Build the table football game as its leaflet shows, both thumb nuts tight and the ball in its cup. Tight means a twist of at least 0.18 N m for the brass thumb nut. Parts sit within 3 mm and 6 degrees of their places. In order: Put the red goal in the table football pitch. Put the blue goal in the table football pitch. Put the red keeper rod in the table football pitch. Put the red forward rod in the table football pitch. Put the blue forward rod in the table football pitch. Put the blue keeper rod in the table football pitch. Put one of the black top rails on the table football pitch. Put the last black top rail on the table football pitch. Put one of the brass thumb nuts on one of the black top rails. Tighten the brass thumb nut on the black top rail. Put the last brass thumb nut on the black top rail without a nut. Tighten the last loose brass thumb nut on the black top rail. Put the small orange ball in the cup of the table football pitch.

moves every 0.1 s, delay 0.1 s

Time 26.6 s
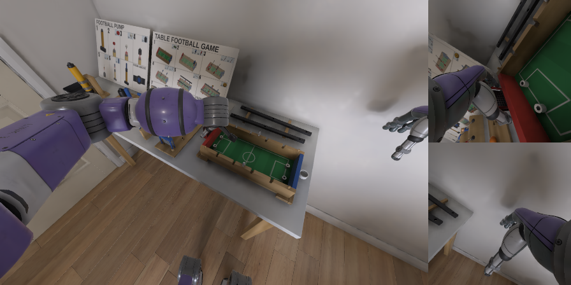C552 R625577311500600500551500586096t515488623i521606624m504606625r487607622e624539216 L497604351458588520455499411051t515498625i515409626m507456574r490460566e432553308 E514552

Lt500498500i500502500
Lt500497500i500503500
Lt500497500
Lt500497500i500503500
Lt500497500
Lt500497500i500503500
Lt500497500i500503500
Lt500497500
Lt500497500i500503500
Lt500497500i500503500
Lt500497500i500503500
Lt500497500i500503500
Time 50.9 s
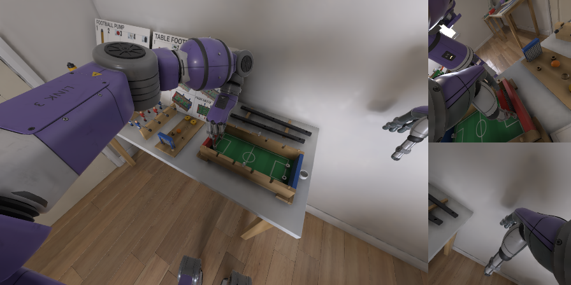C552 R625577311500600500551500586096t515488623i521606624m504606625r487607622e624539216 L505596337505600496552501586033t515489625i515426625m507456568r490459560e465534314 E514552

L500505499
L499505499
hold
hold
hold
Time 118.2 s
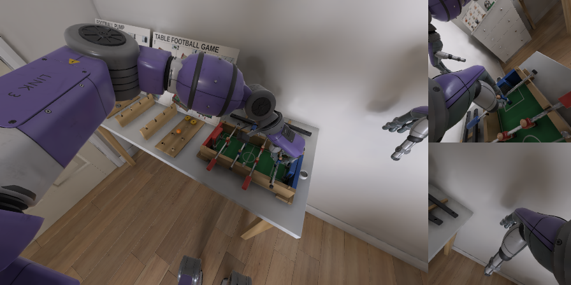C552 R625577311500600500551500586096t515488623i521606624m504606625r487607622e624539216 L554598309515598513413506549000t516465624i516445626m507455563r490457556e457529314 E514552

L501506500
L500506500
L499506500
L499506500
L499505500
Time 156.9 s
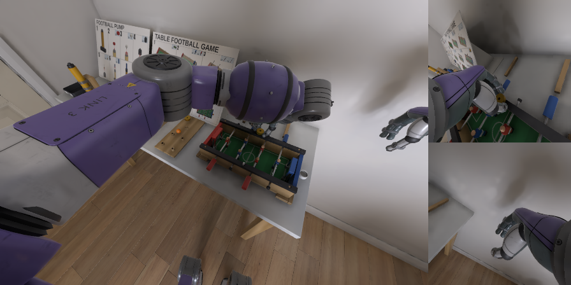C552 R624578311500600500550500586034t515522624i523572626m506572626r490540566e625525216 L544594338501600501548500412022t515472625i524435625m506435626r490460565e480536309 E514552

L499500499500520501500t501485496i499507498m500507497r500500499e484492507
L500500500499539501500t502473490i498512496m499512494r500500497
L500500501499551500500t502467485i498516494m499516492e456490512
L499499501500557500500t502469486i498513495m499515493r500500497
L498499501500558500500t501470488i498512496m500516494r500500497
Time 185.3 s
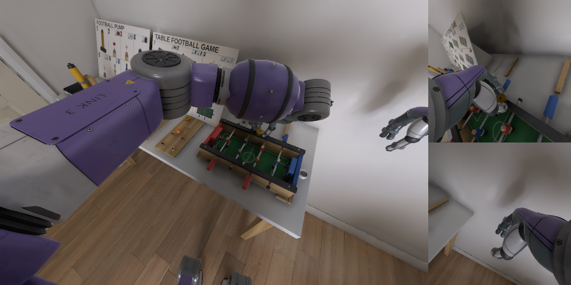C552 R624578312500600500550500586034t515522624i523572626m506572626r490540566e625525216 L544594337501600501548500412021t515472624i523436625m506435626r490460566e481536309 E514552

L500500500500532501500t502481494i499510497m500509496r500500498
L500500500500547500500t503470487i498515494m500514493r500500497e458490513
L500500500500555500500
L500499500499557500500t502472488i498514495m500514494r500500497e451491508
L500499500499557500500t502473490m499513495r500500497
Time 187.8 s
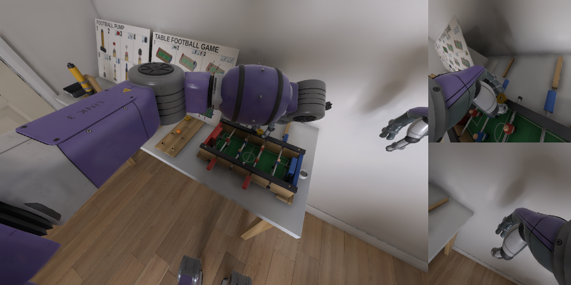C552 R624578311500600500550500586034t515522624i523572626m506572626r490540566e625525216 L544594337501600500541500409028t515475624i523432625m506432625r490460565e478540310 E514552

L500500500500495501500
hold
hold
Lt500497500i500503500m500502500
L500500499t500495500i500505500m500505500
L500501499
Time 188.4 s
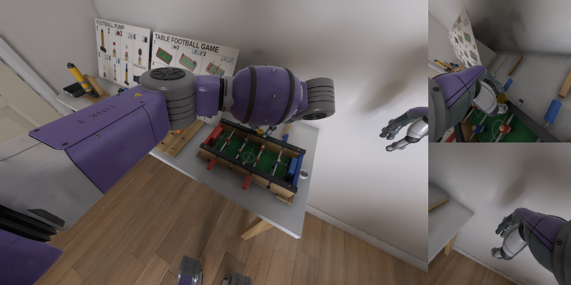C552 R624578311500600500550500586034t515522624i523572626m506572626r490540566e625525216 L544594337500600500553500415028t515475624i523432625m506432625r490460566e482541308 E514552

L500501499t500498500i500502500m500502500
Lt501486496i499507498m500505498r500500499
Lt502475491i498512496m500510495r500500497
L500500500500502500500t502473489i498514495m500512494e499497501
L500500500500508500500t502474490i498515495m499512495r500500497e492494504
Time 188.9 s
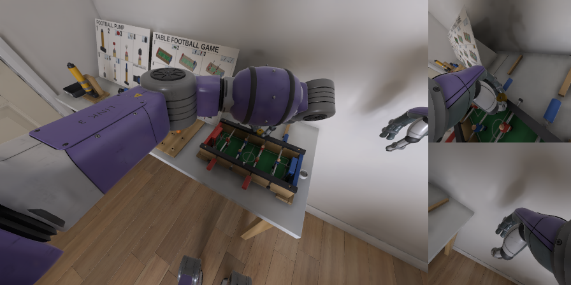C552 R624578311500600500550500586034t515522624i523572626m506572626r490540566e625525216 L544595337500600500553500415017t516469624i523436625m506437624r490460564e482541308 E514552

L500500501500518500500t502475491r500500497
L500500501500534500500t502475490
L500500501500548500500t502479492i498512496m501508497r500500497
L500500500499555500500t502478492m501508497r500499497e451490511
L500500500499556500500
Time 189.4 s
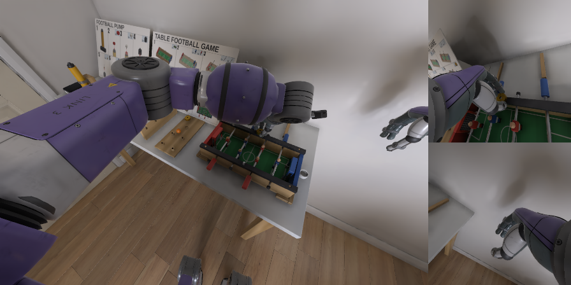C552 R624577311500600500550500586034t515522624i523572626m506572626r490540566e625525216 L544594337499600501499501400016t515469624i524437625m506438624r490460559e470538312 E514552

L500500500499557500500m500509496r500499498e455492504
L500500500500557499500
L501500499500551499500t502480493i498511497m500508497r500499498e476490501
L501500499499544499500t502481494i498510497
L501500499499539500500t501488496i499507498m500505498r500499500
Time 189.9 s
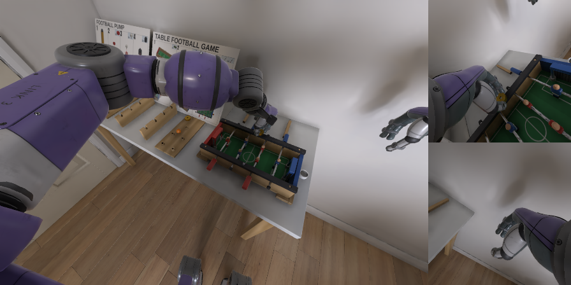C552 R624578311500600500550500586034t515522624i523572626m506572626r490540566e625525215 L544594337499600501417500445017t515469624i524437625m506437624r490458556e450533314 E514552

L501500500500531499500t501497499i500502499m500502499r500500501
L501500500500520499500t500501500i500499500m500499500r500501501
L501500499500502500500i500498500m500498500e501497500
L500501499500484501500t500501500i500498500m500497500e500493500
L500501499500470501500t500501500i500497500m500497500
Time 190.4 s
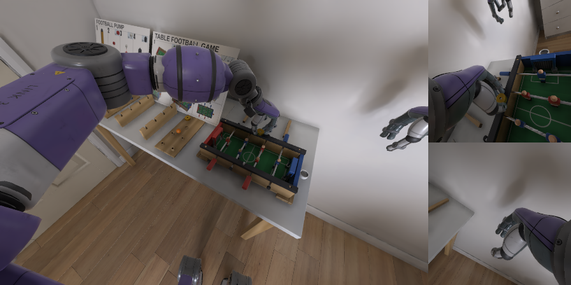C552 R624577311500600500550500586034t515522624i523572626m506572626r490540566e625525216 L544594337500600500404500473021t514472624i524435625m506436625r490458557e449534314 E514552

L500501500500462500500t501502500m500497500
L501499501500455499500
L500499501501448499500t500502500i500499500r500500502
L500499500501444500500i500499500r500501505
L501500500501443500500t500501500r500501506e545507496
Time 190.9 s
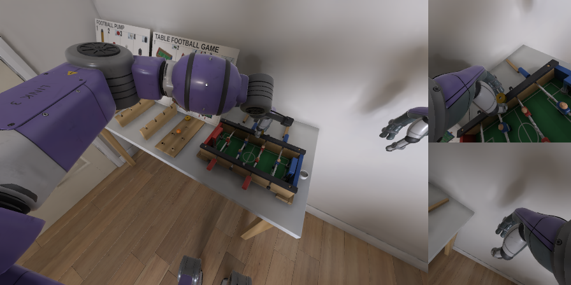C552 R624578311500600500550500586034t515522624i523572626m506572626r490540566e625525216 L544595337500600499450500413026t515474624i524433625m506432625r490459558e454534314 E514552

L501500501501443501500r500501506
L500499501501442501500r500500504e553506489
L500499500501451501500t500496500i500504500m500503501r500500503
L500499499501465501500
Lt500496500i500504500m500504500
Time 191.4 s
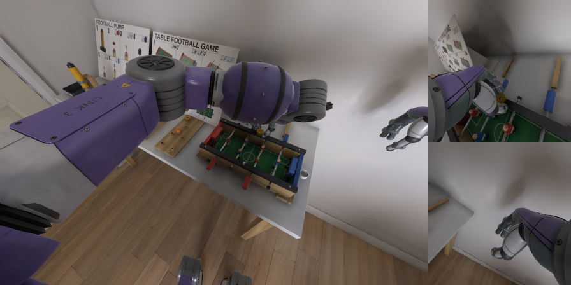C552 R624578311500600500550500586034t515522624i523572626m506572626r490540566e625525216 L544594337501600500542500409024t515473624i524434625m506433625r490460565e477537310 E514552

L500500500500503501500t500501500i500499500m500501500
L500500500500524501500t501485496i499507498m500508497r500500499
L500500500500542500500t503470488i498515495m500515494r500500497e463491512
L499500500500553500500t505460480i497520492m499520490
L499500501500557500500t504463481r500500497e450490510
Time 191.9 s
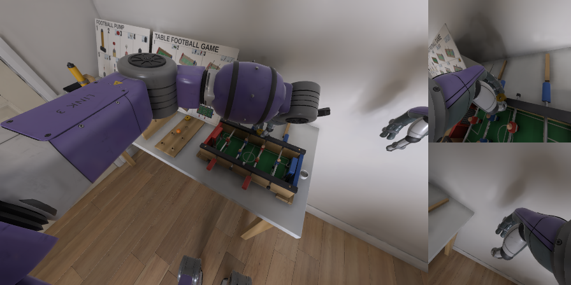C552 R624578311500600500550500586034t515522624i523572626m506572626r490540566e625525216 L544594337500600500510501400017t516469624i524437625m506436625r490460564e474537311 E514552

L499500501499558500500t504464483i497518493r500500497
L499499501499558500500t503467484i498517494m501517492e457493503
L500499501500553499500t502470487i498516495m501515494r500500497
L500499501500546499500t501474490i498513496m501513495r500500497e481490500
L500500500499541500500t500479492i498510497m500511496
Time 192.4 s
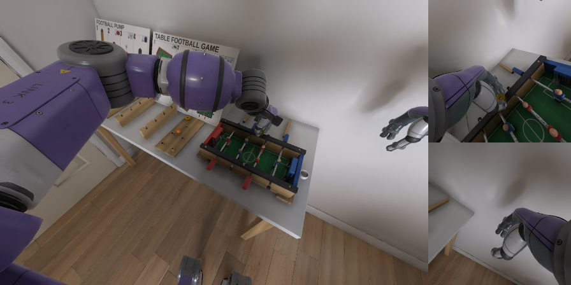C552 R624577311500600500550500586034t515522624i523572626m506572626r490540566e625525216 L544594337499600501421500438016t516468624i523438625m506437625r490460560e452533314 E514552

L500499501499534499500t500490497i500505498m500506498r500499500
L500499501500527499500t501500500i501500500m500501500r500500502
L500499501500512499500t500501500i500499500m500499500
L500500500500494500500t500501500i500499500
L500500499500478500500t499501499i500498499m500498499
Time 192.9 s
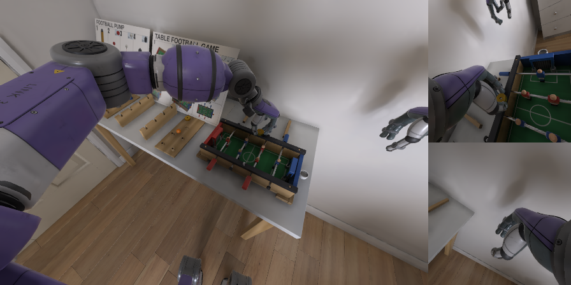C552 R624578311500600500550500586034t515522624i523572626m506572626r490540566e625525216 L544594337500600500403500477021t517471624i524436625m506435626r490460560e449533314 E514552

L500500500500467500500t500502499i500497499m500497499
L500500501500461500500t500503499i500496500m500496499
L501500501500454500500t500503500i500498501m500497500
L501500500500447500500m500500501r500500502
L501499500501443500500t499501501m500501501r500500504e539505498
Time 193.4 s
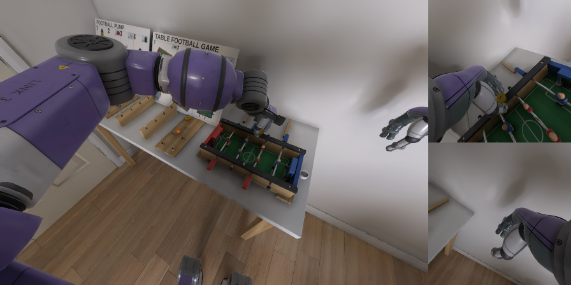C552 R624578311500600500550500586034t515522624i523572626m506572626r490540566e625525216 L544594337500600500438500421028t516474623i524432625m506431625r490460560e452531314 E514552

L501499500501442500500m501501500r500500504
L501500500501443500500i500499500r500500503e549507492
L500501499500443501500i500502500m501502500r500500502
L500501498500454501500t500496500i500505500m500504500
L500501498500470501500m500504500
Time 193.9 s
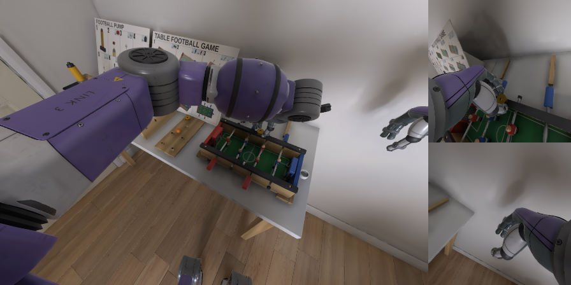C552 R624577311500600500550500586034t515522624i523572626m506572626r490540566e625525216 L544594337501600500535500406027t515475624i524433625m507433625r490460565e475535311 E514552

L499500499500491501500t500496500i500504500m500504500
L500500499500510501500m500501500e493495502
L500500500500530501500t501481494i498510497m499509496r500500499
L500500500499546500500t503467486i497518493m499516492r500500497e461490512
L499501500499555500500t503466484m499516492
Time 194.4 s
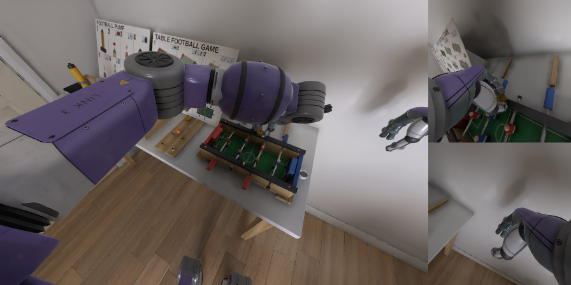C552 R624578311500600500550500586034t515522624i523572626m506572626r490540566e625525216 L544595337500600501523501403018t516470624i524438625m506437625r490460565e477536311 E514552

L499500500500557500500t502468486i497517493m500515493r500500497e450491509
L499500500500558500500t502470488i497516494m500514494r500500497
L499500500499557500500t501473489i497515495m500513495e460493502
L499501500499551500500t501476491i498513496m499511496r500500497e471491500
L499501500499543499500t500481493i498511496m499509496r500499497
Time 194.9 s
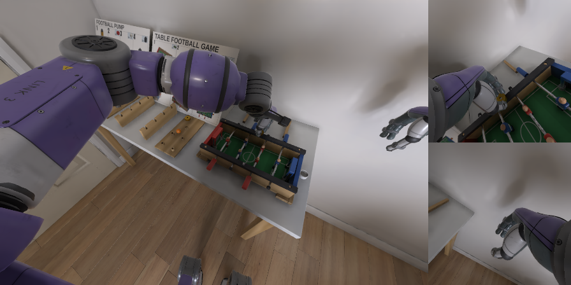C552 R624578311500600500550500586034t515522624i523572626m506572626r490540566e625525216 L544594337499600500429499429016t517469624i524438625m507437624r490460560e454531314 E514552

L499501500499539499500t499486496i498508498m500507498e492497500
L500501501500533499500t500494498i499504499m500503499r500500501
L500500501500524499500t500501500i500499500m501500500
L500500501500508500500m500499500
L500501500499491500500t500501500i500498500m501498500
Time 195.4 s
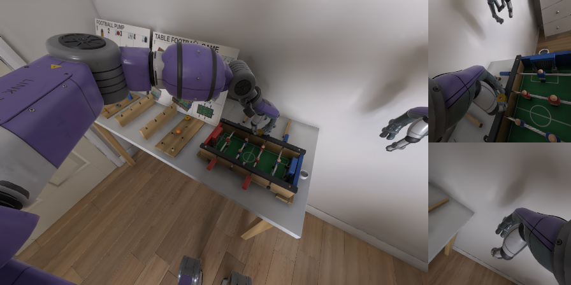C552 R624578311500600500550500586034t515522624i523572626m506572626r490540566e625525216 L544594337500600501402500479019t517471624i524436626m506437625r490459560e449531314 E514552

L500501499499476500500t500501500i500498500m500497500e499498500
L500501500500466500500t500503500i500496500m500496500e501507500
L501500500500461500500t500504500m500496500
L501499500500454500500t500503500m500498500r500500501
L500499500501448500500t499501500r500500503
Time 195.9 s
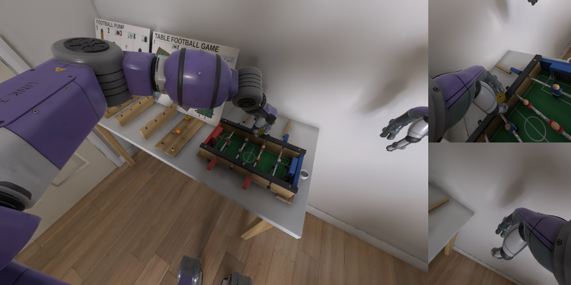C552 R624577311500600500550500586034t515522624i523572626m506572626r490540566e625525216 L544594337500600500426499433028t517474624i524432626m506431625r490459560e450532314 E514552

L501499500501443500500r500501504e540505498
L501499500501442500500r500500504
L501500500500442500500r500500503e552506491
L501500499500445501500
L501500499500456501500r500500501
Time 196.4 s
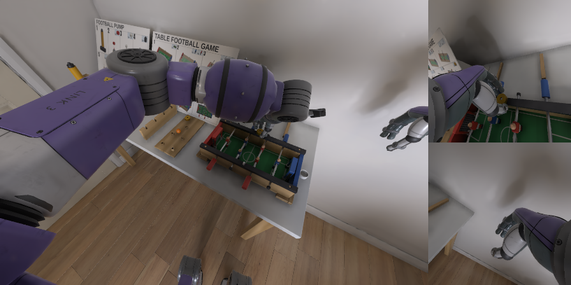C552 R624577311500600500550500586034t515522624i523572626m506572626r490540566e625525216 L544594337501600500518500402028t516475624i524432626m506431625r490460565e470536313 E514552

L501501498500471501500
L500500499500485501500
Lr500500501
hold
hold
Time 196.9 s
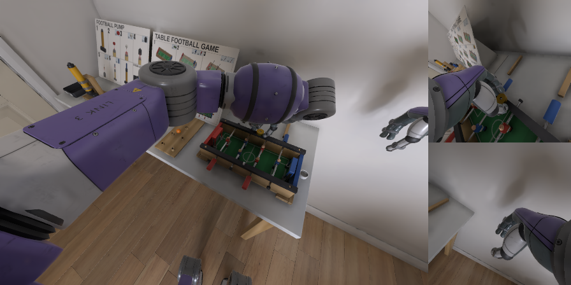C552 R624578311500600500550500586034t515522624i523572626m506572626r490540566e625525216 L544594337500600500553500415028t516475624i524432626m506431625r490460566e482538308 E514552

L500501499
L499501499t499499501i499504500m500502501
Lt499497501i499506500m500504501
Lt499496500i500506500m500505500
Lt500494500i500501500m500506500
Lt500494500m500506500
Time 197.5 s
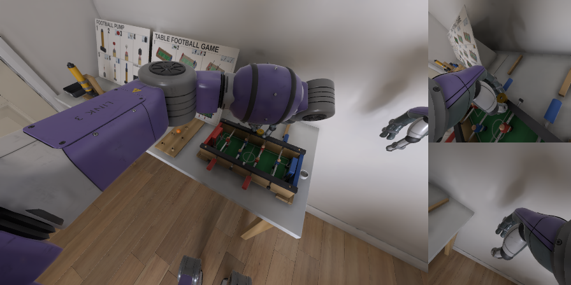C552 R624578311500600500550500586034t515522624i523572626m506572626r490540566e625525216 L544594337500600500553500415023t515473625i524435626m506435626r490460566e482539308 E514552

Lt500500499m500506500
Lt501494498i499507498m500503498r500500499
Lt502482494i498513496m499508495r500500497
Lt502477492i498514496m499510494
Lr500500497
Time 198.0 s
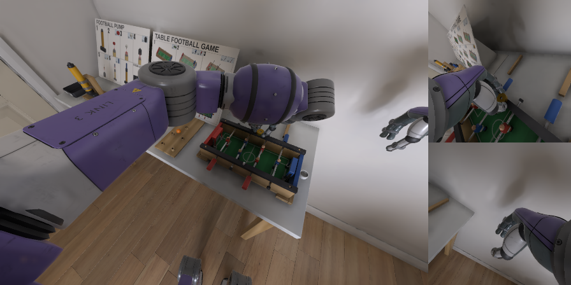C552 R624578311500600500550500586034t515522624i523572626m506572626r490540566e625525216 L544595337500600500553500415018t515470624i524437625m506438625r490460564e482539308 E514552

L500500500500501500500m500509496r500500497
L500500500500505500500
L500499499500511500500r500500497
L500499500500516500500e486493506
L500500500500519500500t501480493r500500497
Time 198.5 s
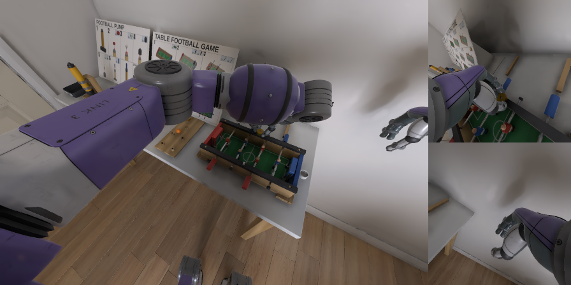C552 R624578311500600500550500586034t515522624i523572626m506572626r490540566e625525216 L544595337500600500543501410017t516469624i524436626m506438625r490460560e480538309 E514552

L500499500500520500500t501478493i498514496m500510496r500499497
L500499500500520500500
L500499500500521500500i498514495
L501500500499521500500t501478492r499499499
L501500500499520500500e481494504
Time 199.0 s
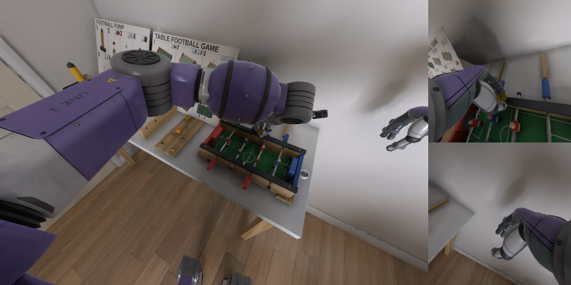C552 R624577311500600500550500586034t515522624i523572626m506572626r490540566e625525215 L543594337499600501508501400017t516469624i524437626m507438625r490459557e471536312 E514552

L501500500500520500500t501476491m499511495r500499499
L501500500500521500500t502474490i497515495m499512495r500499499
L501499500500520499500t502471488i497516494m499513494
L501499500500515499500
L501499500500509500500
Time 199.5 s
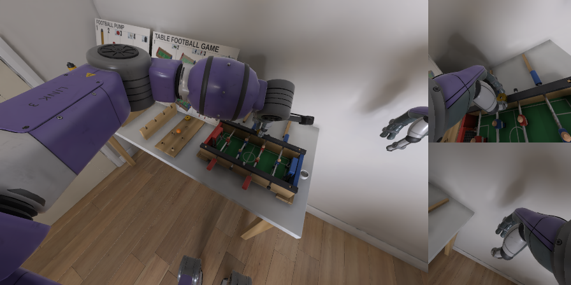C552 R624577311500600500550500586034t515522624i523572626m506572626r490540566e625525215 L544594337500600501472501404016t517469624i524437626m506439625r490457556e462534314 E514552

L501499500500507500500t500471488
L501500500500497500500
hold
L501500500500497500500
hold
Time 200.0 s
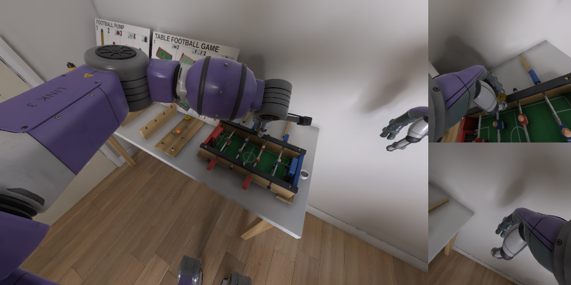C552 R624577311500600500550500586034t515522624i523572626m506572626r490540566e625525216 L544594337500600501470501405016t516469624i524437625m505439625r490457555e461534314 E514552

hold
L501500500500507500500
L501500500500514500500t499471488
L501500500500518500500
L500500500500518500500e487496501
L501499500500518500500
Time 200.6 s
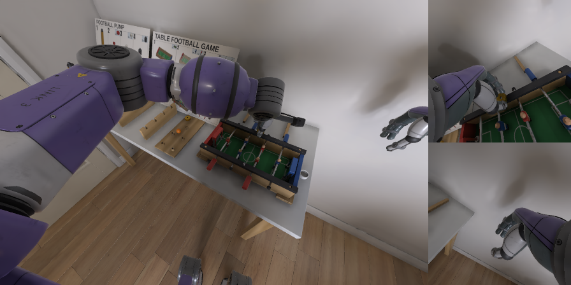C552 R624577311500600500550500586034t515522624i523572626m506572626r490540566e625525216 L544594337500600501455501411016t516469624i524437625m505439625r490457555e457534314 E514552

L501499500500518500500
L501499500500518500500
L501500500500518500500
L501500500500514499500t496471488i497517494
L501500499500509499500
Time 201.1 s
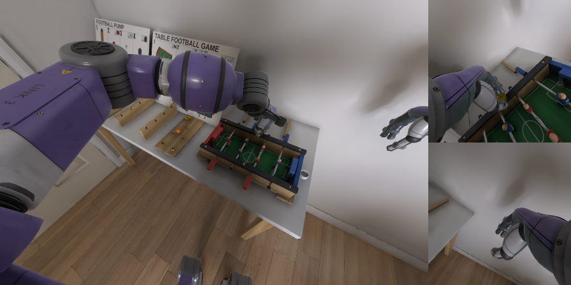C552 R624577311500600500550500586034t515522624i523572626m506572626r490540566e625525215 L544594337499600501429501429016t518469624i524437626m505440625r490457555e452533314 E514552

L501500499500507500500
L500500500500499500500t494471488m501510495
hold
hold
Lt493471487
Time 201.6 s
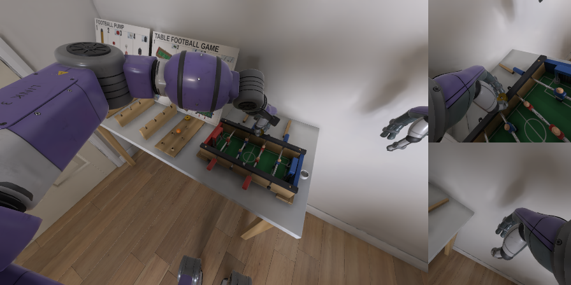C552 R624577311500600500550500586034t515522624i523572626m506572626r490540566e625525216 L543594337500600502426501433016t518469624i524437626m506440625r490457555e450533314 E514552

hold
L501500500500500500500t496478492i498513496m500508496
L501500500500495500500t498492498i500504499m500503499
L501500500500491500500t500501500i500499500m500499500
L501500500500493500500t500501500i500499500m500499500
L500498500500497500500t500501500i499498500m500498500
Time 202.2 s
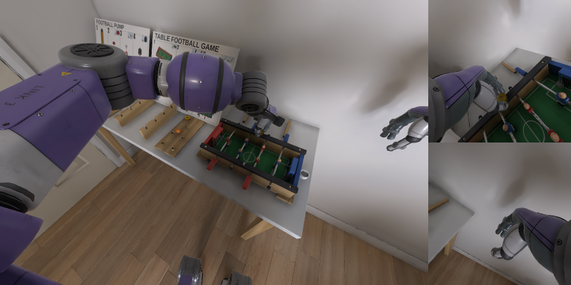C552 R624577311500600500550500586034t515522624i523572626m506572626r490540566e625525216 L544594337500600501432501427019t518472625i524436626m506439625r490457555e451534314 E514552

L495489502500498500500t500501500i500497500m500498500
L489480505500497500500t500502500i500497500m500498500
L474481512500493500500t499505500i500494500m500493500r500502504e479487499
L461490518500489500500t498502500i500499500m500496500r500501505e469491497
L455498523500487500500t497503500i500498500m500495500r500500506e468496496
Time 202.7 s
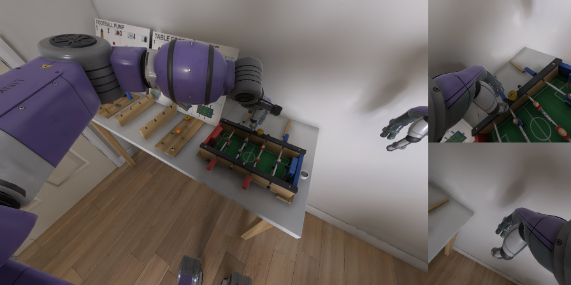C552 R624577311500600500550500586034t515522624i523572626m506572626r490540566e625525216 L536588341500600502438502422028t518475625i524430626m506433625r490458557e447531314 E514552

L454502526500486500500r500501506e468499494
L452501526499486500500m500497500
L453498525500486500500t499501500i500499500r500502504
L453499525500486501500
L453498526500486500500t500501500e474497491
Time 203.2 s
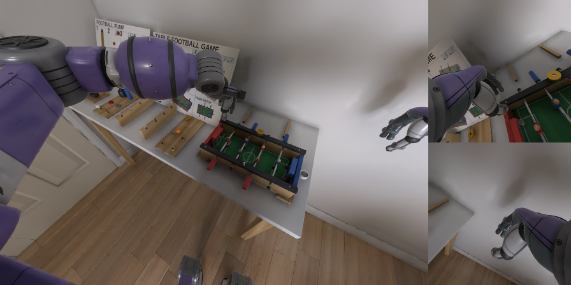C552 R624578311500600500550500586034t515522624i523572626m506572626r490540566e625525216 L512588354501600502460502409033t515477625i524430626m506429625r490460565e430530311 E514552

L452499525500486500500e477496491
L452498524500486500500t500501500i500499500m500499500
L453498524500486500500
L452502524500486500500
L456508522500487500500e486502492
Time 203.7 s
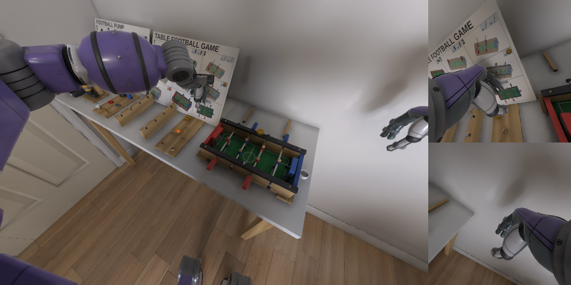C552 R624577311500600500550500586034t515522624i523572626m506572626r490540566e625525216 L486587367501600501484501401034t515478625i524429626m506428625r490460566e417529306 E514552

L461513520500488500500e490503494
L474523513500492500500e495508497
L489531506e502513501
L497529502
L500521500
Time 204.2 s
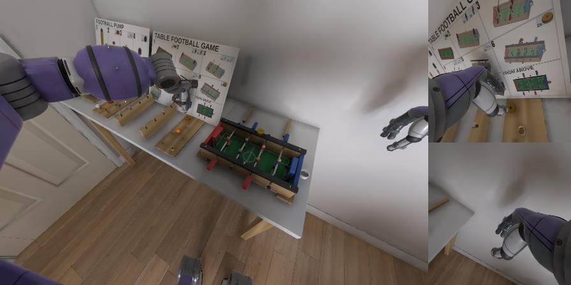C552 R624577311500600500550500586034t515522624i523572626m506572626r490540566e625525215 L472597374501600501498501400035t515478625i524428626m506428625r490460566e413533303 E514552

L501512499
hold
hold
hold
L499507495500499501500
L498515491499499501500
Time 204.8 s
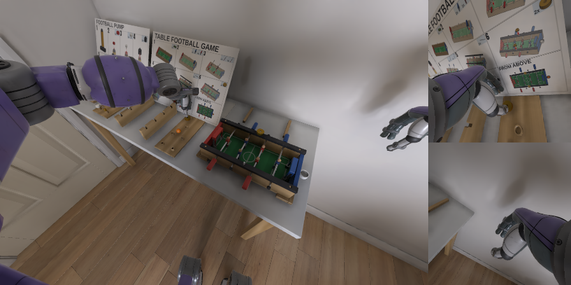C552 R624577311500600500550500586034t515522624i523572626m506572626r490540566e625525216 L473601374501600501498501400035t515478625i524428626m506428625r490460566e414535303 E514552

L497519492
L498515497
L499509499
L500503500
hold
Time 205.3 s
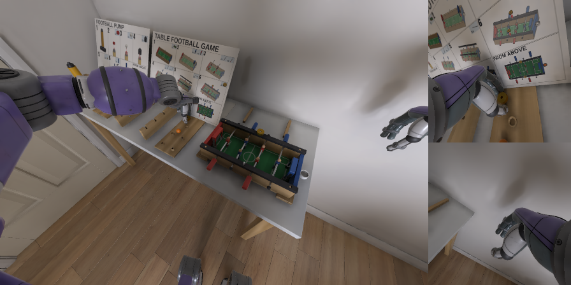C552 R624577311500600500550500586034t515522624i523572626m506572626r490540566e625525215 L472609372500600500499500400035t515478625i524428626m506428625r490460566e413538303 E514552

Lt500496500i500505499m500503500
Lt500494500i500507499m500505500
hold
Lt500495500i500504500m500505500
Lt500495500i500504500m500505500
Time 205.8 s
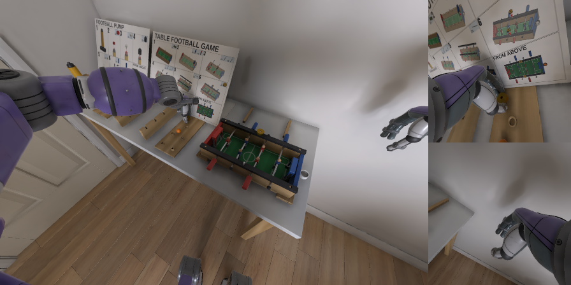C552 R624577311500600500550500586034t515522624i523572626m506572626r490540566e625525216 L471609372500600500499500400024t515473625i524435625m506433625r490460566e413539303 E514552

Li500499500m500505500
Lt500501500m500505500
Lm500505500
Lt500495499i500503500m500501500
L500497500t501488497i499505499m500501498r500499498
